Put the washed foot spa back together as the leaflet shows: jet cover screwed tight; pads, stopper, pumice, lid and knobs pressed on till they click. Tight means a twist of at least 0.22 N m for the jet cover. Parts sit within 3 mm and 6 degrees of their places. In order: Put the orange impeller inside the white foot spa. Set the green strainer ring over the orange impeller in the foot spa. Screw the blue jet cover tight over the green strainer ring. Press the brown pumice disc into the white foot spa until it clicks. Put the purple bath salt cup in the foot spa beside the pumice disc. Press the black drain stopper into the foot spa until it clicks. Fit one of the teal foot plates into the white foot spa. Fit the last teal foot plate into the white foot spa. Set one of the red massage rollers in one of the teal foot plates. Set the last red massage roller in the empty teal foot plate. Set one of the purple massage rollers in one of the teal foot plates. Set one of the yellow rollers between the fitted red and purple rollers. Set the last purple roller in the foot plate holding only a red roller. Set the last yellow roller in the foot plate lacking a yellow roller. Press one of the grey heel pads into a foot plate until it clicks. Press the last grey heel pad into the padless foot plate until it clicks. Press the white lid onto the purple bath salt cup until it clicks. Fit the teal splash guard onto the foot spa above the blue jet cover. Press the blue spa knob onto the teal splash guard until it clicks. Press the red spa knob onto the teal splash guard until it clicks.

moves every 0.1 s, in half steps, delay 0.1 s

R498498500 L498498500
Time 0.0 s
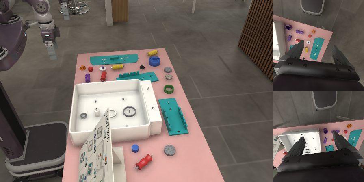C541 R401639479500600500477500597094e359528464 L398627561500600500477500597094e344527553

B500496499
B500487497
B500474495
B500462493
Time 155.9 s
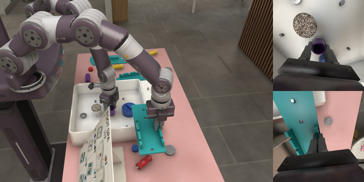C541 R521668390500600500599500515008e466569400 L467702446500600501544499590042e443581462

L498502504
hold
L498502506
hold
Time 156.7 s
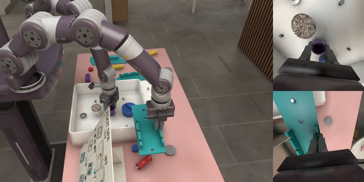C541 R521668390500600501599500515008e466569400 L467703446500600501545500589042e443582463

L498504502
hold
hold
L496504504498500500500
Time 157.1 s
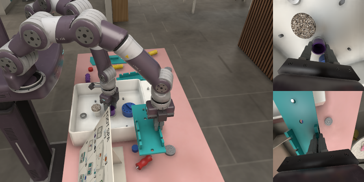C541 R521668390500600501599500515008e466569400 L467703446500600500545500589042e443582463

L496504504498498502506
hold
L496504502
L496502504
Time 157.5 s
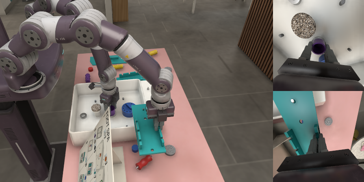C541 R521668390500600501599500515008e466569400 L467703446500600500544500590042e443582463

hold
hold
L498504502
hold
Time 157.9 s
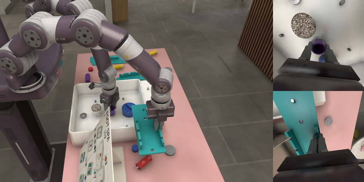C541 R521668390500600501599500515008e466569400 L467703446499600500544501590042e443582463

L496502500
L494502500
L494502502
L496504504
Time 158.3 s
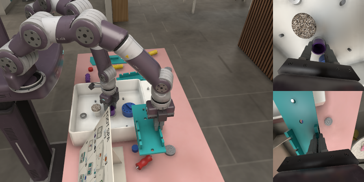C541 R521668390500600501599500515008e466569400 L467703446500600500544500590042e443582463

L494502506
hold
L496504508
L498504508
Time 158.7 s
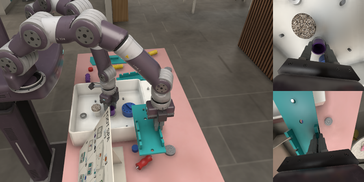C541 R521668390500600501599500515008e466569400 L467703446500600499545501590042e443582463

L498504508
hold
L498502508
L500504506
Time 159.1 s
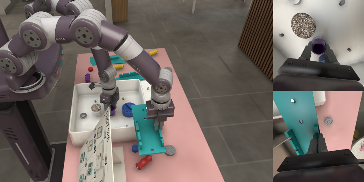C541 R521668390500600501599500515008e466569400 L467703446499600499544501590042e444582464

L502504504
L500504504
L498502502
L498502500
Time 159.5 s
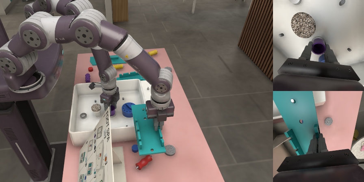C541 R521668390500600501599500515008e466569400 L467703446499600499544501590042e444582463

L496502500500498500500
hold
L494502500500498500500
L496502500
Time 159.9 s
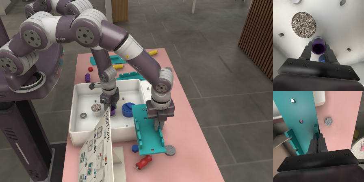C541 R521668390500600501599500515008e466569400 L467703446500600500543500590042e443582463

hold
L496504500
hold
L496502500
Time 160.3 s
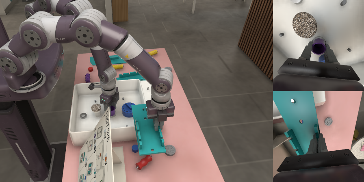C541 R521668390500600501599500515008e466569400 L467703446500600500543500590042e443582463

L494502500
L492502500
L490502500
hold
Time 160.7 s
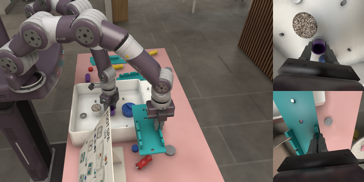C541 R521668390500600501599500515008e466569400 L467703446500600500543500590042e443582463

L498498500500500500500
hold
hold
hold
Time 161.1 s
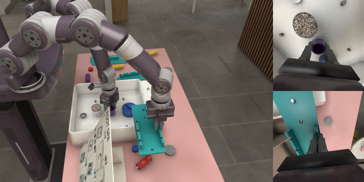C541 R521668390500600501599500515008e466569400 L467703446500600501543499590042e443582463

hold
L496498500498500500515
hold
L496498502500500500500
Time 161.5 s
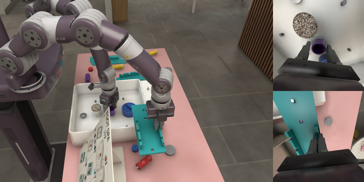C541 R521668390500600501599500515008e466569400 L467703445500600500543500590057e443582463

L498498502
hold
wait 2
L498494502
L498486502
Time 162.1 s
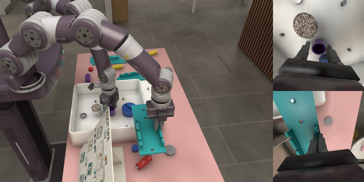C541 R521668390500600501599500515008e466569400 L467703446500600500543500590057e443582463

L500476502
L500466502500500500496
L500452508
L502440518500500500496
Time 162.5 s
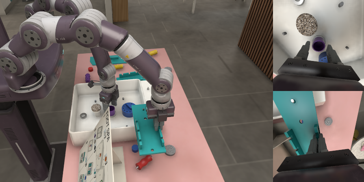C541 R521668390500600501599500515008e466569400 L467697446500600500543500590053e442575464

L503436530500502500500
L507440540500504500496
L513454552500510500500
L517466562502516500496
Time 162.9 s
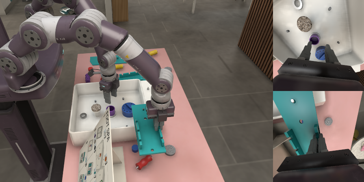C541 R521668390500600501599500515008e466569400 L469684453501600499545500589046e440564472

L525482571502522500500
L530494579500526500496
L530500583500528500500
L528500581502528500500
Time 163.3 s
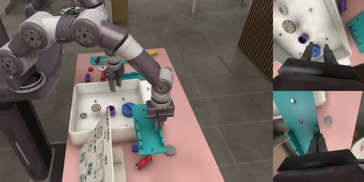C541 R521668390500600501599500515008e466569400 L475680469500600499560501580038e444562483

L528502581502528500500
L528502583502528498500
L528502579502528498500
L528504579502528500503
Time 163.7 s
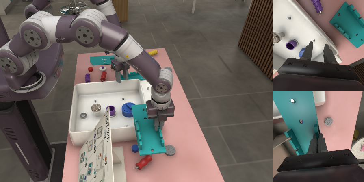C541 R521668390500600501599500515008e466569400 L481681486500600499576500565038e448563495

L530506581500528500500
L532504585500530498495
L532504585502528498500
L532504581502528498500
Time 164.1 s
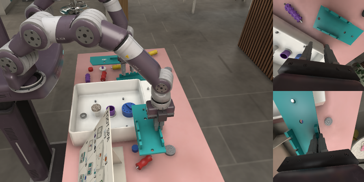C541 R521668390500600501599500515008e466569400 L488682502500600499587501549041e451565504

L532502583502528498505
L528502585502528498500
L528502585500528500500
L530502583500528500500
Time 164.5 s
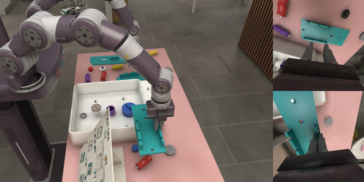C541 R521668390500600501599500515008e466569400 L495683520500600499595500530036e453570515

L528506577502526498500
L525510571502522498500
L519514558502516498500
L515522550502510498500
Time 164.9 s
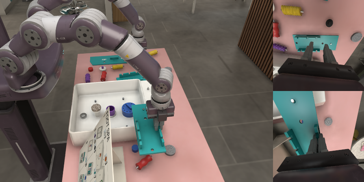C541 R521668390500600500599500515008e466568400 L502685538500600499600500510036e455578526

L511530542502506498500
L509536536
L509538534
L509536534
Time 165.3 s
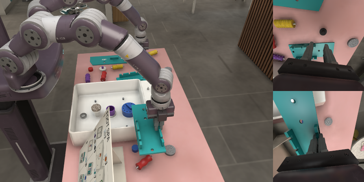C541 R521668390500600500599500515008e466568400 L505692547500600499600500506036e457588531

L507532528
L508524522
L504518514
L502510508
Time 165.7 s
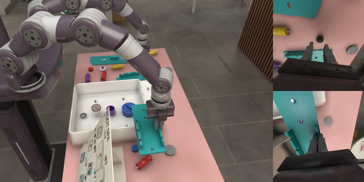C541 R521668390500600500599500515008e466568400 L507699553500600500600500506036e457597534

hold
L498500500500500500500
hold
hold
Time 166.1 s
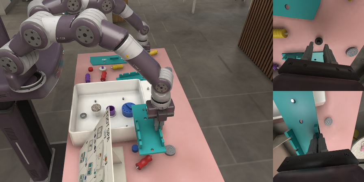C541 R521668390500600500599500515008e466568400 L507700553500600500600500506036e457598534

hold
hold
hold
L498496498
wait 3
L496500500
L496504500
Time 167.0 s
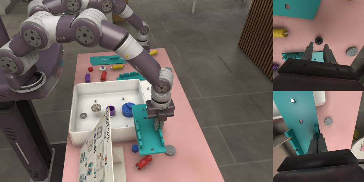C541 R521668390500600500599500515008e466568400 L507700553500600500600500506036e457598534

L498510498
L498514496
L498520496
L500522496
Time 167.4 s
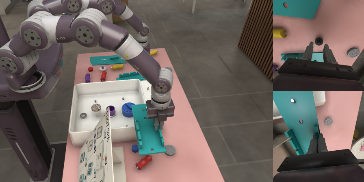C541 R521668390500600500599500515008e466568400 L507703553500600500600500506036e457601534

L498520498
L498516500
L498512500
L498506500
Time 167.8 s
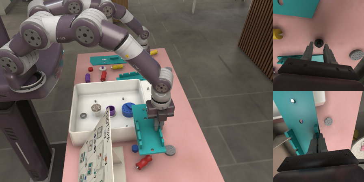C541 R521668390500600500599500515008e466568400 L507707552500600500600500506036e457605534

L498504500
hold
hold
L496498500
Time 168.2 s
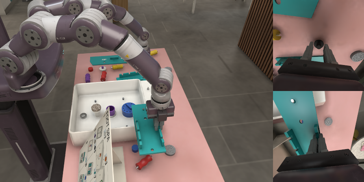C541 R521668390500600500599500515008e466568400 L508708552500600500600500506036e457606534

hold
hold
L498498500500500500497
L498498500500500500496
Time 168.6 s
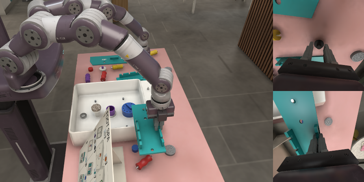C541 R521668390500600500599500515008e466568400 L507709552500600500600500506034e457606534

L498498500500500498497
hold
L498498500500500500497
hold
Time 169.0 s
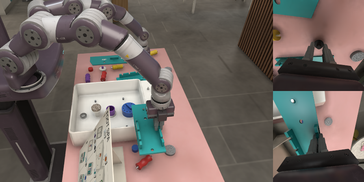C541 R521668390500600500599500515008e466568400 L508709553501600500600499506027e457606534

L498498500500500500497
hold
L498498500500500500497
hold
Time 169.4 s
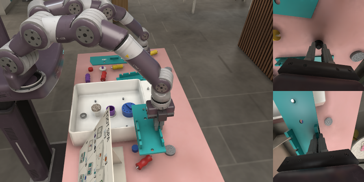C541 R521668390500600500599500515008e466568400 L508709553500600500600500506021e457607534

L496498500500500500497
hold
L498498500500500500497
hold
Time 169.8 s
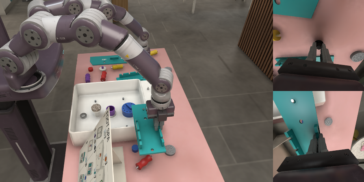C541 R521668390500600500599500515008e466568400 L508709553500600500600500506015e457607534

L498498498500500500497
hold
hold
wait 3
L498498500500500498492
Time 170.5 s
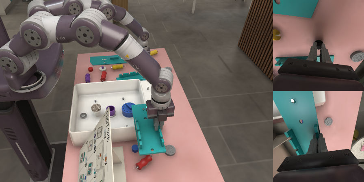C541 R521668390500600500599500515008e466568400 L508709552500600500600500506015e457607533

L498498500500500498492
L496498500500500500493
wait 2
L498498500
hold
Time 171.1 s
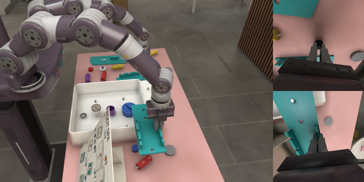C541 R521668390500600500599500515008e466568400 L508709552500600500600500506015e457606534

hold
L496492500
L496482500
L496470498
L494458494
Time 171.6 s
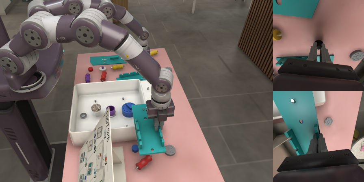C541 R521668390500600500599500515008e466568400 L507706552501600500600499506015e457602534

L490446484500502500500
L487436472500506502500
L479426460500508502500
L471420453500508502500
